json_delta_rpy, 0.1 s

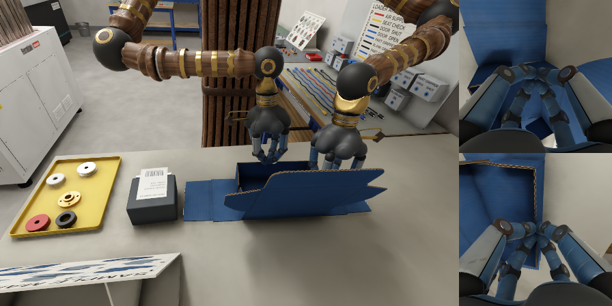R 572 16 92, 18 12 -98, -70 72 -4, 6, tips 0 -11 177, 10 2 181, -1 14 180, -10 1 176. L 686 165 92, 22 0 -97, 69 70 16, 5, tips 0 14 179, 14 3 179, 1 -11 179, -13 -1 180. Base. Camera 1075 -183 549, -76 12 -64, 10 99 6

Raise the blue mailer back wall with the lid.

{"right": {"grip": 0.00}, "left": {"position": {"x": -7.6, "y": 0.1, "z": -2.7}, "rotation": {"roll": 0.1, "pitch": 0.7, "yaw": 0.0}, "grip": 0.02, "thumb": {"thumb_x": 0.0, "thumb_y": -4.2, "thumb_z": -3.6}, "index": {"index_x": -1.6, "index_y": -1.0, "index_z": -4.4}, "middle": {"middle_x": -0.1, "middle_y": 6.3, "middle_z": -4.4}, "ring": {"ring_x": 2.7, "ring_y": 0.6, "ring_z": -4.5}}}
